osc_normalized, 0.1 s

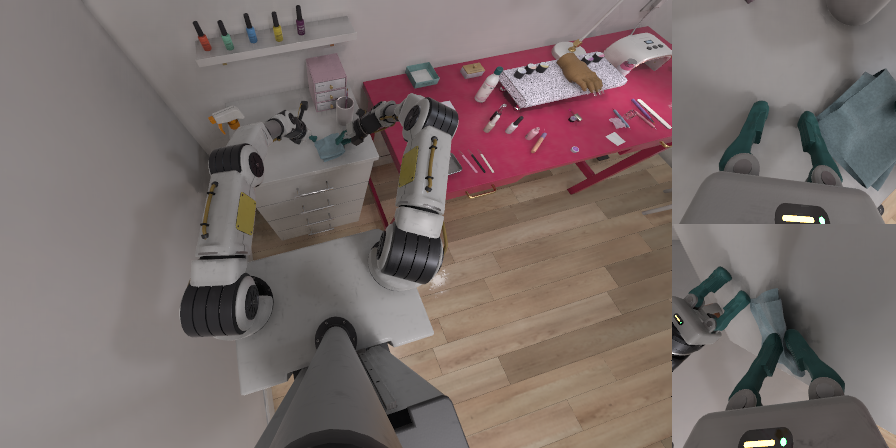R 583 -193 27, 21 69 -69, 0 -71 -71, 3. L 656 -85 19, 40 -43 -81, -80 -59 -9, 34. Camera -3 -16 726, 35 -9 -93, -26 -96 0

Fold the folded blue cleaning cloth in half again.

[0.000, 0.000, 0.000, 0.000, 0.000, 0.000, 1.00, 0.000, 0.000, 0.000, 0.000, 0.000, 0.000, 0.06]
